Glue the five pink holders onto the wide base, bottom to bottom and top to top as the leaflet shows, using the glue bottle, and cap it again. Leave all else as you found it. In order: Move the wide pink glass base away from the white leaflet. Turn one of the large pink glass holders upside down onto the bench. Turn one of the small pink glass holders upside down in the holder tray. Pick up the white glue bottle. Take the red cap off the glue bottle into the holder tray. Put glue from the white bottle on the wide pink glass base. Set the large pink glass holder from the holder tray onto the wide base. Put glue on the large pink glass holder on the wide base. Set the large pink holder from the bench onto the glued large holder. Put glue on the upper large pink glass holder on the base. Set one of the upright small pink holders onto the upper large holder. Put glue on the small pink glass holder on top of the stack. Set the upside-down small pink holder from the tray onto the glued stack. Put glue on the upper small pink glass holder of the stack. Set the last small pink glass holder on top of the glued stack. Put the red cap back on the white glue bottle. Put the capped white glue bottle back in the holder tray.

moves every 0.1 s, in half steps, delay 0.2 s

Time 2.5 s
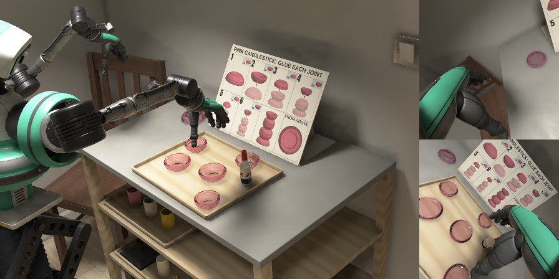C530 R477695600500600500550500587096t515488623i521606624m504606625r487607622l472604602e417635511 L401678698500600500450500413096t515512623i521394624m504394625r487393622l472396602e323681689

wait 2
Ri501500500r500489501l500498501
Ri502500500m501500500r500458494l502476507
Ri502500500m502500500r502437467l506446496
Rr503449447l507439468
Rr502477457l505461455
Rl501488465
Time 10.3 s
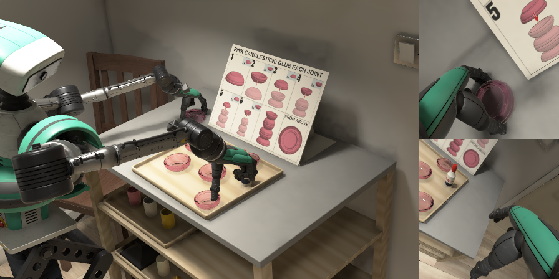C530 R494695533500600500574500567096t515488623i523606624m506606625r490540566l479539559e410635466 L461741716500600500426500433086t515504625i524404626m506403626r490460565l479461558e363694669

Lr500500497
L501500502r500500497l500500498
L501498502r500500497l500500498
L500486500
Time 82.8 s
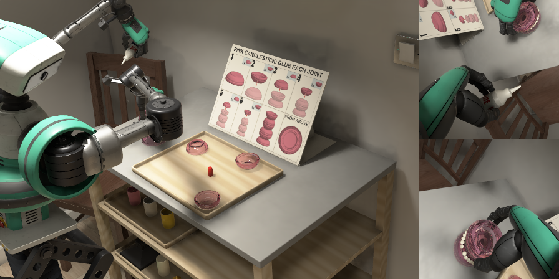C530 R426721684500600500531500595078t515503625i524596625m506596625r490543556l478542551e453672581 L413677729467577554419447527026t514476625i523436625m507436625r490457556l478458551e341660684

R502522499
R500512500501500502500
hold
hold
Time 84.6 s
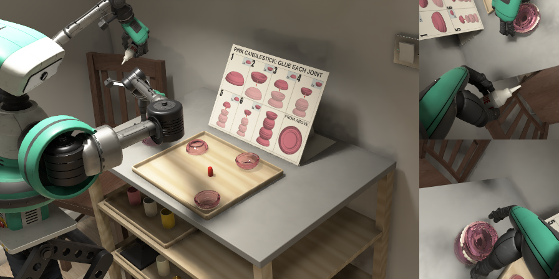C530 R427722683499600500531500595096t515488623i524605624m506606626r490541562l478540557e453673580 L413677729467577554419447527026t515476625i523435625m507436625r490457556l478458551e341660684

R583496435498516501500r500500502e546492435 L520518466513500490500
R590506431498518501500r500500502l500500501e545494429 L532534443523500485500
R593506432499518498500e539498427 L542546424531500478500e463532507
R594508434499518498500e533504429 L547552412534500474500
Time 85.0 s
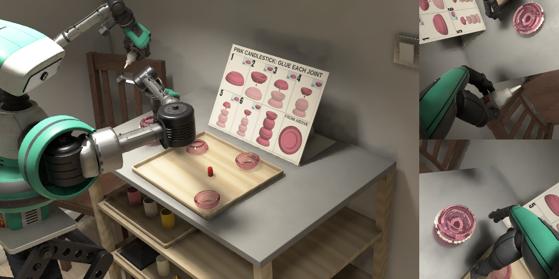C530 R442718672499600500541500591096t515488623i524606624m506606626r490540565l478540558e461671570 L416680725471575559417449523026t515476625i523435625m507436625r490457556l478458551e339662685

R595508437500518500500l501500501e527502430 L548550409535500473500
R595510437498518501500 L548552409535500473500
R597508436498518501500 L550552413535500473500
R597508436500518500500 L544556423531502478500
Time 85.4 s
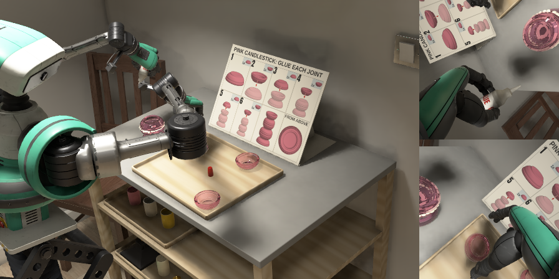C530 R465720656500600500554500584096t515488623i524606624m506606626r490540566l479539559e470671551 L427691705484560579408463510026t515476625i523435625m507436625r490457556l478458551e334671686

R595506437499518498500e511498439 L536558438524502482500
R595506437499518498500e508494441 L519548464513500490500
R595504437500518500500 L505534488
R595504437500518500500 L498516501
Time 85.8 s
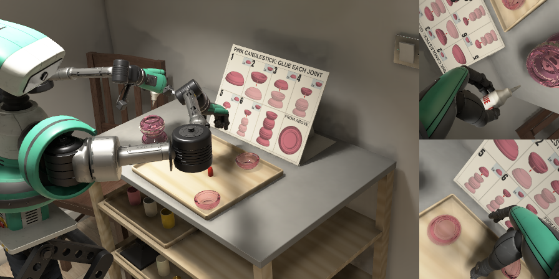C530 R485722643500600500564500577096t515488623i524606624m506606626r490541566l479539560e472671538 L435702692492547588404474505026t515476625i523435625m507436625r490457556l478458551e339678684

R588504441499516498500 L498506501
R568504450499514498500
R544502464500510500500
R521498481
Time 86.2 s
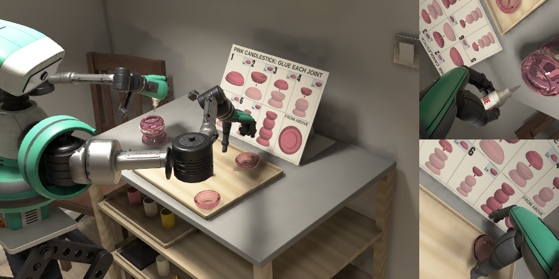C530 R501723632500600500572500569096t515488623i524606624m506606626r490541566l479539560e472672531 L435704693491547588404474505026t515476625i523435625m507436625r490457556l478458551e339679684

hold
R500498500
hold
R500504500t500505501i500497501m500498500 L500502500
R499520498i500495501m500496500 L501510502
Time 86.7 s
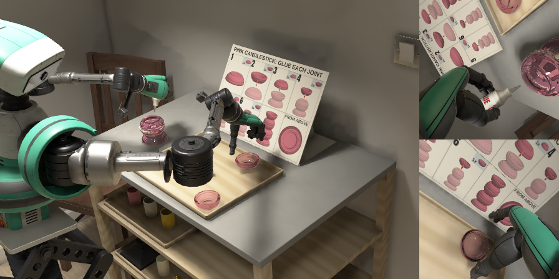C530 R505723629500600500574500567096t515488623i524606624m506606626r490541566l479539560e472672527 L435704693491547588404474505026t515476625i523435625m507436625r490457556l478458551e339679684

R497540499m500496500e500506504 L501520502
R496556500t500504501m500499500 L501520502
R496558500t500500501m500498500 L502514499
R496544497m500499500 L505506493
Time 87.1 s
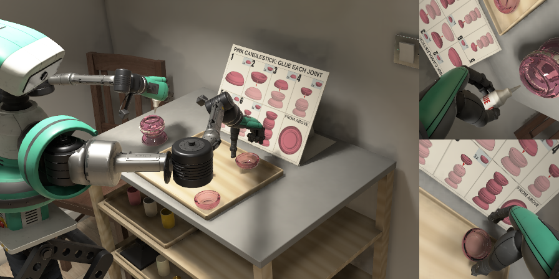C530 R505729628500600500574500567094t515493624i523601625m506602625r490541566l479539560e472674528 L435707693491547588404474505026t515476625i523435625m507436625r490457556l478458551e339680684

R499522498 L508502482
L507500471
R500502500 L501498465
L491498468
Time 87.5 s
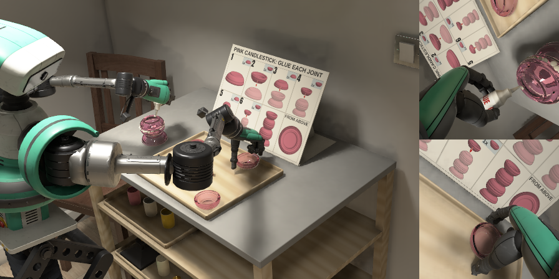C530 R505736628500600500574500567093t515493624i524601625m506601625r490541566l479539560e472676528 L436708691491547588404474505026t514476625i523436625m507436625r490457556l478458551e340681684

L481498479
L471500489
L469500497
L470500508
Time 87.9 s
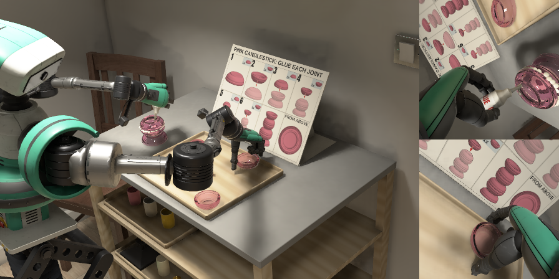C530 R505737628500600500574500567093t515493624i524601625m506601625r490541566l479539560e472676528 L435708685492547588404474505026t515476625i523436625m507436625r490457556l478458551e341681683

L475498516
L483498523
L491500528e478490506
L502500531
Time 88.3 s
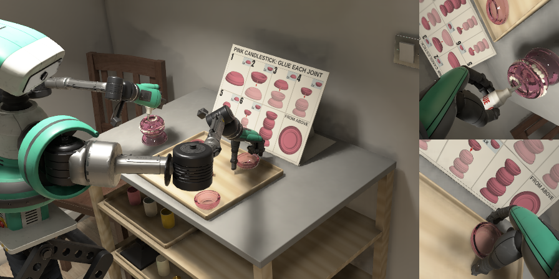C530 R505737628500600500574500567093t515493624i524601625m506601625r490541566l479539560e472676528 L428708687492547588404474505026t515476625i523435625m507436625r490457556l478458551e334681684

L511498528
R500498500 L521498520
L527500512
L529498502
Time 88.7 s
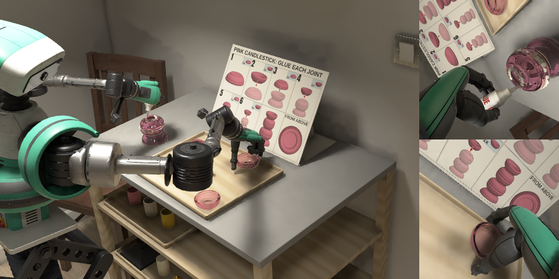C530 R505737628500600500574500567093t515493624i524601625m506601625r490541566l479539560e472676528 L428708692491547588404474505026t515477625i523436625m507436625r490457556l478458551e333680685

L528496493
L522486490
L512478493
L505482497
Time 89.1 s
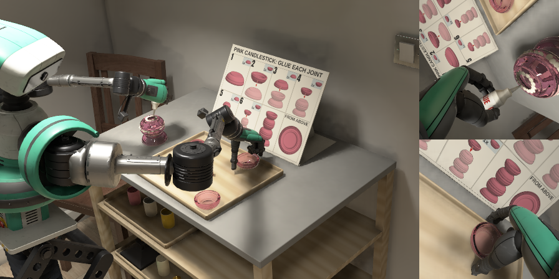C530 R505737628500600500574500567093t515493624i524601625m506601625r490541566l479539560e472676528 L435708693491547588404473505026t515476625i523435625m507436625r490457556l478458551e339680684

L502492499
hold
hold
R500500500t500503500i500497500m500498500 L491486500498500501500
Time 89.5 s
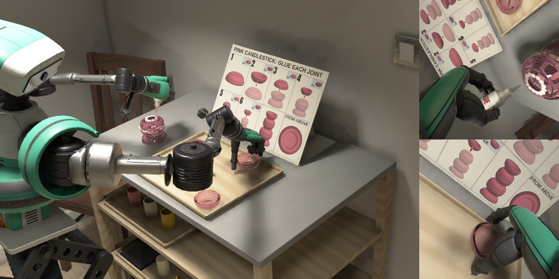C530 R505737628500600500574500567093t515493624i524601625m506601625r490541566l479539560e472676528 L436705693491547588404474505026t515477625i523435625m507436625r490457556l478458551e340679684

R502502499t500508500i500491500m500492500 L475474500493500504500
Rt500512500i500488500m500488500 L437478503484500512500
Rt500511500i500488500m500488500 L403492506476500518500
Rt500511500i500502500m500501500 L386502509471500521500e405478507
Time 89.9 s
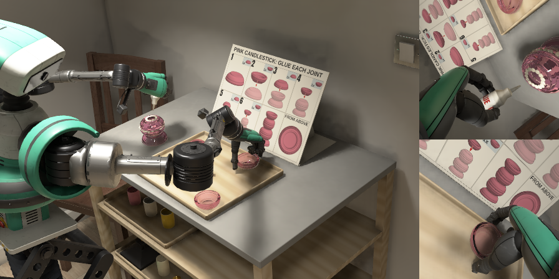C530 R505737628500600500574500567082t515498625i524595625m506596625r490541566l479539560e472676528 L433702693491550586404472506026t515476625i523435625m507436625r490457556l478458551e338678684

Rt500503501i500498501m500499500 L384506510467500523500
Rt500506501i500496501m500497500r500500498l500500498 L386504509468498525500
Ri500492501m500494500r500500497 L386506509466498526500
R500502500498500501500t500504500l500500497 L388504508466500526500
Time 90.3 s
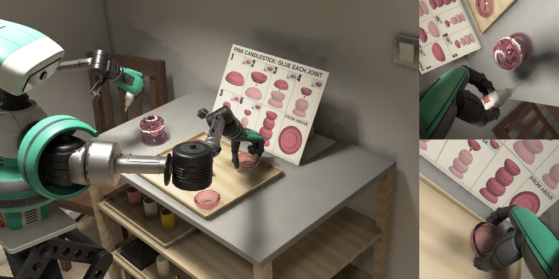C530 R505737628500600501574499567075t516504625i524594625m506595625r490541566l479539560e472676528 L409703694483564575409460514026t515476625i523435625m507436625r490457556l478458551e320674686

Ri500494500r500500497 L389504507470500524500
Rt499505500m500497500 L412504503476498518500
R498498497t499506500m500497500r500501499l500500499 L439504502483498514500
R501488497t500508500i500495500m500496500r500501499 L470502501489498509500
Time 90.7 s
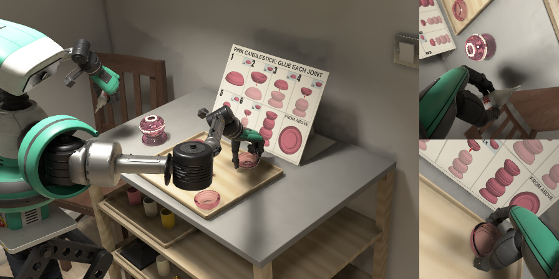C530 R505736629500600501574499567073t516504625i524591625m506592625r490540562l479540556e472676528 L384705695470575559418449524026t515477625i523435625m507436625r490457556l478458551e299670682

R498470501t501509500i500495501m500494500r500501499l500501499
R484440512500494500500t501510500i499494501m500494500r500501498l500501498
R463420523500486500500t501512499i499493500m500493499
R442414540500478500500t501513499m500493499r499500498
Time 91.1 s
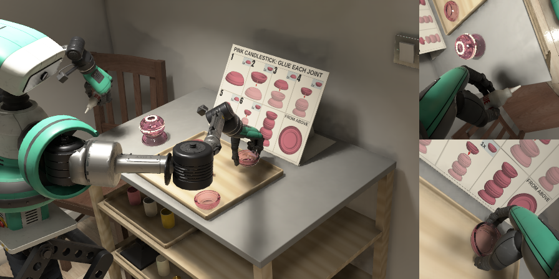C530 R505733629500600500574500567070t515506625i524590626m506591626r490541561l478540555e472675528 L381705695467577555419447526026t515477625i523435625m507436625r490457556l478458551e297670681

R427422550500472500500t501514499i499492499m500492499l500500499e502470533
R417440560500468500500t501516499i499492500m500492499r500501498l500501498e501474543
R411458566498464501500t501517499i499491500m500491499r500501498e498482554
R406470569500464500500t501519499e496492558
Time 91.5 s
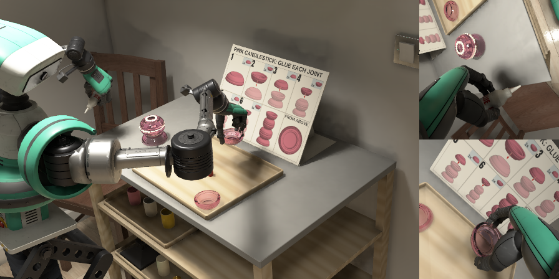C530 R492716637500600500562500579069t515506624i524588625m506590625r490542559l478541554e472670531 L381705695467577554419447526026t515477625i523435625m507436625r490457556l478458551e297670681

R403480568500462500500e492494559
R401492569501462502500e489500559
R404494570501462502500e485502568
R401500569500462500500i499490500r500501499l500500499e481504568
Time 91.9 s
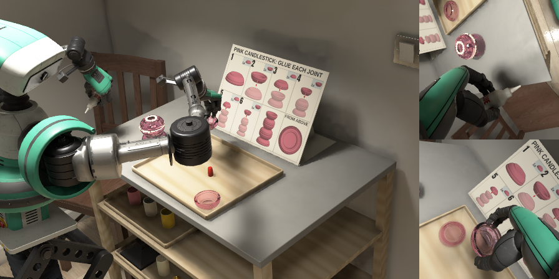C530 R472711652500600499538501592068t515506624i524589625m506590625r490542557l478542552e472667543 L381705695467577555419447526026t515477625i523435625m507436625r490457556l478458551e297670681

R398502571502462499500e476504571
R395500570503464501500e470504574
R399500568501464502500e463506578
R401496569501462502500e457506579
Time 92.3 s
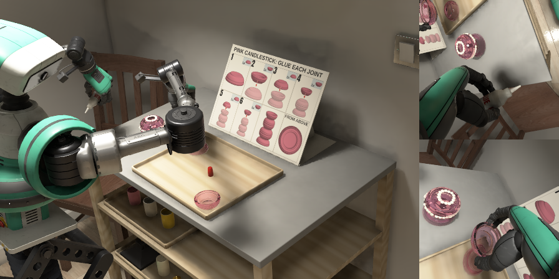C530 R452711667500600500512500599068t515506624i524588625m506590625r490543556l478542551e468668557 L381705695467577555419447526026t515477625i523435625m507436625r490457556l478458551e297670681

R406496569502464499500e451506576
R424500552502472499500e456506561
R446498535502480499500e467504539
R475498516503490501500e485502518
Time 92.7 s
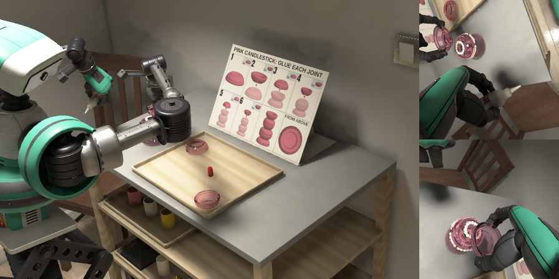C530 R431711681500600499486501599068t515506624i524588625m506590625r490543556l478542551e459669574 L381705695467577554419447526026t515476625i523435625m507436625r490457556l478458551e297670681

R491498505501496502500
hold
hold
R501498497
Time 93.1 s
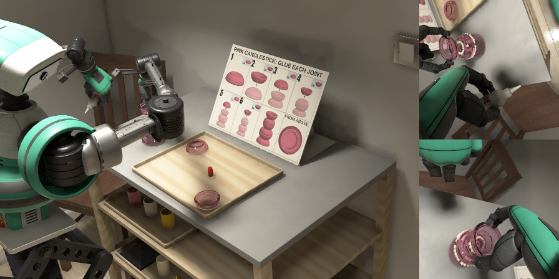C530 R426711684500600500479500598068t515506624i524588625m506590625r490543556l478542551e454669580 L381705695467577554419447526026t515476625i523435625m507436625r490457556l478458551e297670681

hold
R501504497
R501514497501500497500
R500522496t500519499r500500499
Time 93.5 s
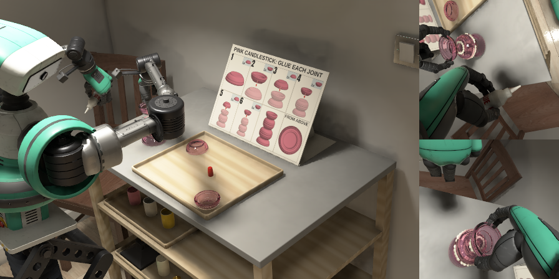C530 R426711684500600500479500598068t515506624i524588625m506590625r490543556l478542551e454669579 L381705695467577554419447526026t515476625i523435625m507436625r490457556l478458551e297670681

R498526497502500499500
R496522497502500499500
R499516498
hold
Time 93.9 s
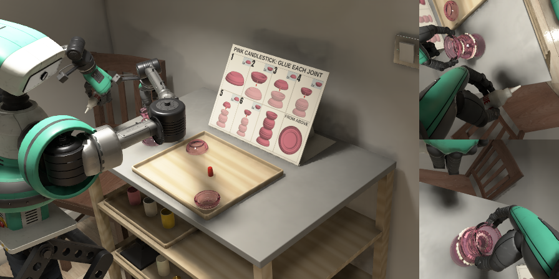C530 R426716684501600501479499598068t515506624i524588625m506590625r490543556l478542551e455671579 L381705695467577554419447526026t515476625i523435625m507436625r490457556l478458551e297670681

hold
R500504500
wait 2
Rt500509500i500495500m500495500
R502500499t500499500i500500501m500499500
